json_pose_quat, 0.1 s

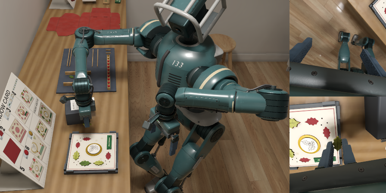R 458 -106 94, -2 -1 -100, -34 -94 2, 20. L 324 263 259, 0 0 -100, 0 -100 0, 110. Base. Camera 794 830 1084, -43 -63 -65, -84 53 4
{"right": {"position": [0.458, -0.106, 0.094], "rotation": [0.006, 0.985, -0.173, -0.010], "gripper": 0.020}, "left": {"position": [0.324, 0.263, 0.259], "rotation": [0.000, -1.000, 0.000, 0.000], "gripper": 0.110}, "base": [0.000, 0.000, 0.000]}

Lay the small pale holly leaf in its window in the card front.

{"right": {"position": [0.474, -0.084, 0.067], "rotation": [0.006, 0.991, -0.134, -0.006], "gripper": 0.000}, "left": {"position": [0.323, 0.263, 0.259]}}
